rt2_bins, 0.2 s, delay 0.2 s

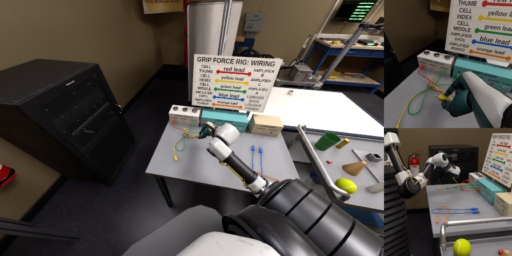R 442 -316 124, 37 38 -85, 76 -65 4, 1, tips 15 35 124, 16 56 126, 6 45 63, -11 43 56, -22 42 51. Base. Camera 66 -46 650, 61 -35 -71, -50 -87 0

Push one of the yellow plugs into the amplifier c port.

0 126 111 126 129 128 85 255 128 128 128 128 128 128 128 128 128 128 128 128 128 128 128 128 128 128
